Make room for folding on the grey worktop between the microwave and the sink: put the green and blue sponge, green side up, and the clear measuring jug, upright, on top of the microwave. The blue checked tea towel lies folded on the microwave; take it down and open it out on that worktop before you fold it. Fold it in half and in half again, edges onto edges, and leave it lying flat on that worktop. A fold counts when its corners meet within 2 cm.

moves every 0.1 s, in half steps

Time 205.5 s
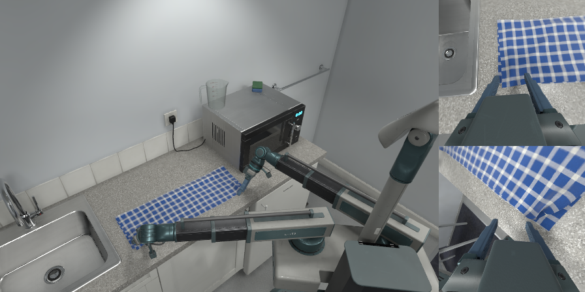C539 R530797510458584466537550578063e575744515 L413794443464580547579500561056e462744415

R500504487480506470500
R501502488480506470500
R501500488482506469500
R501496488485508470500
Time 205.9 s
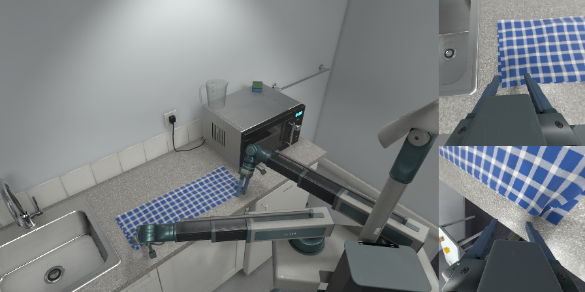C539 R530798508474586456551551569063e564744520 L413794443464580547579500561056e462744415

R502496490486508469500
R504500500494506467500
R506506508502506468500
R509508513509506469500
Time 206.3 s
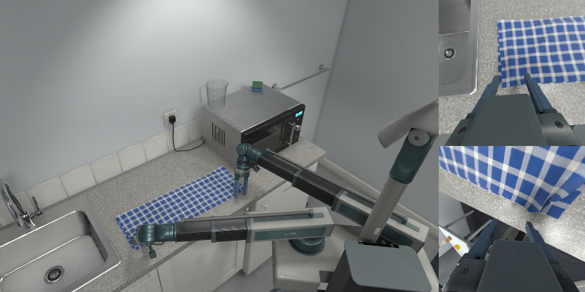C539 R530799508495588452568538563063e554744522 L413794443464580547579500561056e462744415

R514510518513504469500
R514508522518504469500
R512506523518504469500
R508500525518504473500
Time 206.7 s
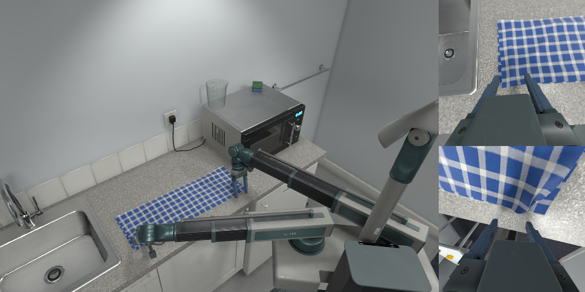C539 R533801512515591463577513563063e544744521 L413794443464580547579500561056e462744415

R503498528514504479500
R491496531509502487500
R480496535505500493497
R478496531
